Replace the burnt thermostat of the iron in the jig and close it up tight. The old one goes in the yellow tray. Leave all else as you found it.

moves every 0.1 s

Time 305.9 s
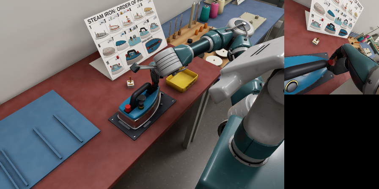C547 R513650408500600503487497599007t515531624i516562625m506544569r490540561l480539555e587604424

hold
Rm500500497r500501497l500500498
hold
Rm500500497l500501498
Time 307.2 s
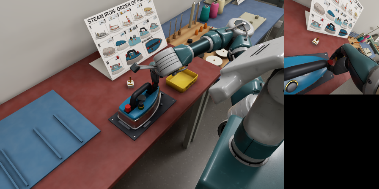C547 R513650408500600503487497599007t515531624i515562625m506545563r490542556l478542551e587604424

R500499499500481500500
R501499498500472499500
R501499498500470499500
R500499499500469500500
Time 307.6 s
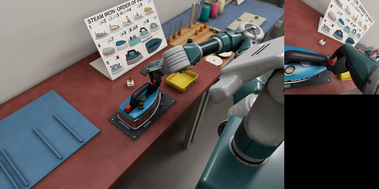C547 R513650408501600502453498588007t516532624i515562625m506545563r490542556l478542551e598608423

R500499498500469500500t498509498r500501500
R501499498500469500500
R500499499500469500500
R500499499500469500500
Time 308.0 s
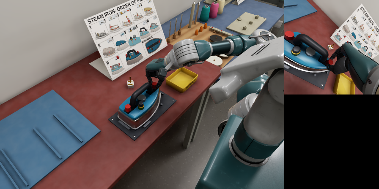C547 R513650408500600503419499558007t516532625i515562625m506545563r490543556l478542550e611613419

R500499499500476500500
hold
hold
R500499499500500500500t498507498i501494498m500500501l500500501
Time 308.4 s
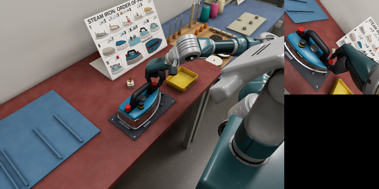C547 R513650408500600503408499540007t516532625i515562625m506545563r490543556l478542550e615615417

Rt498505499i501496499m500499502r500499502l501499502
Rm500499503r500499503l501499503
Rt498506498i501495499m500499503
Rt498505498i500496499m500500503r500499502
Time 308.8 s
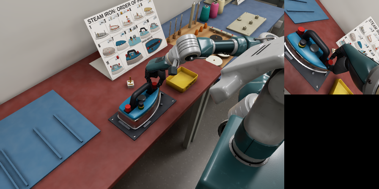C547 R513650408500600503408499540007t515531625i516562625m507544566r490542559l479541553e615615417

hold
R500498498
Rt499507498i501494498l500500501
R500497499t499508498i501493498m500500499r500500499
R501497499r500501498l500500499
R500499498t499510498i501491498m500501498
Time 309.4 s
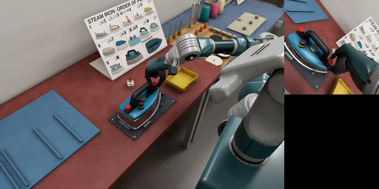C547 R513650408500600503408499540007t515532624i515562625m507544567r490542559l478541554e615615417

R500500498m500501497r500501498l500501498
Rr500501498l500501498
Rm500500498
hold
hold
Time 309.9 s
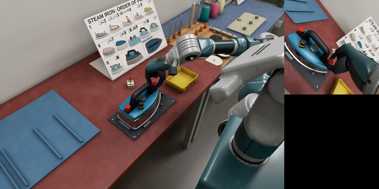C547 R513650408500600503408499540007t514532625i515562626m507545563r490543556l478542551e615615417

Rt499508498i501493498
R500499499
Rm500500501
Rt501507498i501495498
Rt501505499i501496499m500500502r500499502l501499501
Rt501505498m500499503l501499502
Rr500499503l501499503
Rm500500502
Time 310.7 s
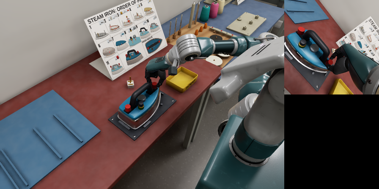C547 R513650408500600503408499540007t515531625i516563626m507544566r490542559l479541553e615615417

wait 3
Rt500503499i500498499
Rt500501500i500499500
Rt500499500i500501500
Rt500498500i500502500
Rt500498500i500502500
hold
Rm500500502r500500502l500500501
Rm500499503r500499503l500499502
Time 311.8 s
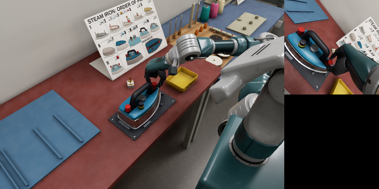C547 R513650408500600503408499540011t515529625i516565626m507544568r490541560l479540555e615615417

Rm500498504r500498503l500498503
Rm500499504r500499503
Rl500500502
Rr500500502
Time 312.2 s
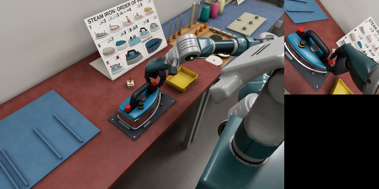C547 R513650408500600503408499540011t515528625i516565626m507543573r490540565l479539558e615615417

Rm499501502l500500501
Rl500500501
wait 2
R500500499500506500500i499500500
R500500499500518500500
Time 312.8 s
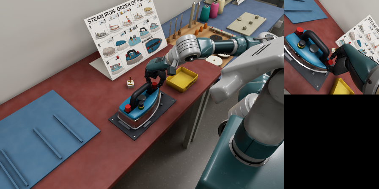C547 R513650408500600503411499546011t515528625i515566626m506543574r490540565l479539559e614615417

R500500498500527501500
R500499498501530501500
R500499499501530500500
R500499499500531500500
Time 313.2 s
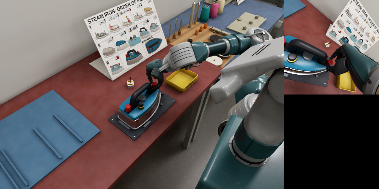C547 R513650408500600503440498580011t515528625i515566626m506543574r490540565l479539559e605612421

R500499499500531500500
R500499499500531500500
R499500498500530500500
R500500498501525500500
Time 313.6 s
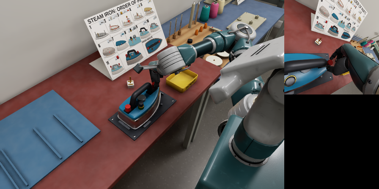C547 R513650408500600502481498598011t515528625i515566626m506543574r490540565l479539559e590608425

R500500498501513500500
hold
R501499499
hold
hold
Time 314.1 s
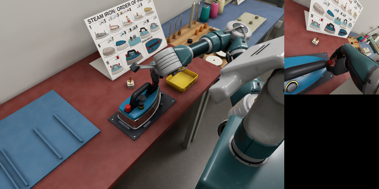C547 R513650408500600503487497599011t515528625i515566626m506543574r490540565l479539559e586608425

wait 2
Rt500506500i501493500
hold
Rt500501500i501493500
Rt500505498i500495498
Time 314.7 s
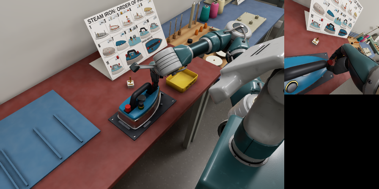C547 R513650408500600503487497599009t515529625i516562627m506544574r490540565l479539559e586608425

R501500499t501509497i501491496m500500497r500501498l500501498
R501500498t501511497i502490496r500500497l501500497
Rm500500497l501501497
Rm500500497r500500497l501501498
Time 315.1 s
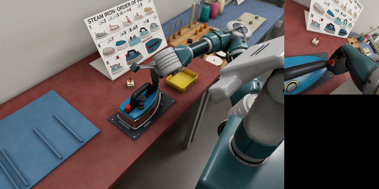C547 R513650408501600503487497599007t515530624i516562626m506544571r491540563l479540556e586608425

Ri501490497m500500497r500500497l500500498
Rm500500497l500500498
Rm500500497r500500497l500500498
hold
Rm500500497r499501497l500501498
hold
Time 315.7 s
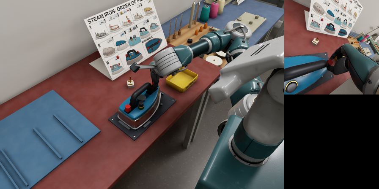C547 R513650408501600503487497599007t515530624i516562626m506544566r490540558l479540553e586608425

Rm500500497l500501498
hold
Rm500501498r500502499l500501499
hold
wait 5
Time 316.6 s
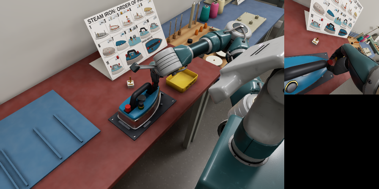C547 R513650408501600503487497599008t515530624i516562626m506545563r490542556l478542551e586608425

R500499498500494500500
R500499498500482499500
R501499499500473499500
R501499499500470500500
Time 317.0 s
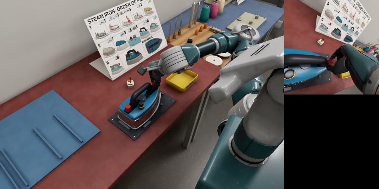C547 R513650408501600503460498591007t516531624i515562626m506545563r490542556l478542551e593609424

R500499499500470500500
R500499498500470500500
R500499498500470500500
R500499499500470500500
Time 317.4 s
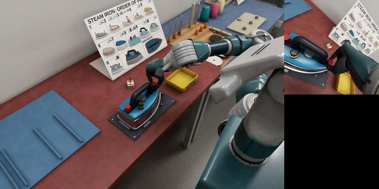C547 R513650408501600503424498565007t517531624i515562626m506545563r490542556l478542551e607613420

R501499499500470500500t498509498
R501499499500474500500
R500499499500486500500
hold
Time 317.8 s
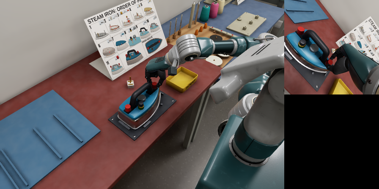C547 R513650408500600503408499540007t516531625i515562626m506545563r490542556l478542551e615615417

hold
R500499499500500500500
hold
hold
R500498498
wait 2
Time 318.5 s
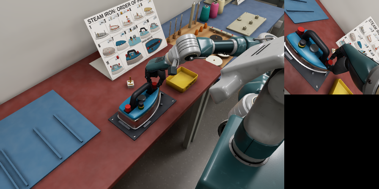C547 R513650408500600503408499540007t516531625i515562626m506545563r490542556l478542551e614615417

hold
R501497499
hold
R500500498t498509497
R500500498
hold
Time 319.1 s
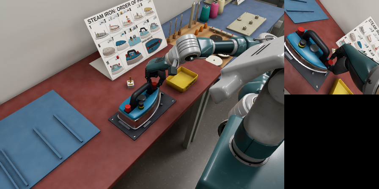C547 R513650408500600503408499540007t515531624i515562626m506545563r490542556l478542551e615615417

hold
hold
hold
hold
hold
hold
Rt500509497
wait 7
Rt500504499i501495499
Rt500499500i500499500
Ri500501500
Rt500499500i500501500
Rt500499500i500502500
Rt500499500
hold
Rm500499503r500499502l500499502
Rm500498504r500499504l500499503
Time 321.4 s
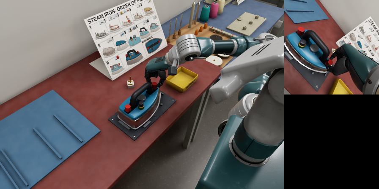C547 R513650408500600503408499540011t516529624i515565626m506545563r490542557l478542551e615615417

Rm500499507r500497505l501498506
Ri500500499m500501505r500499506l500499504
Rm500500503l500500503
Rm500500502r500501503l500500502
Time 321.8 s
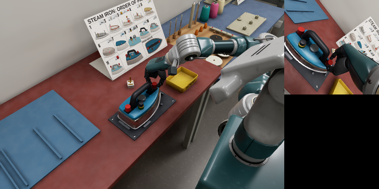C547 R513650408500600503408499540011t516529624i516565625m506544570r490540563l478540557e615615417

Rm500500502r500500502
Rm500500502r500500502
Rm500500502l500499501
Rm500500502
Rm500500502
Rl501500501
hold
R500500499500507500500
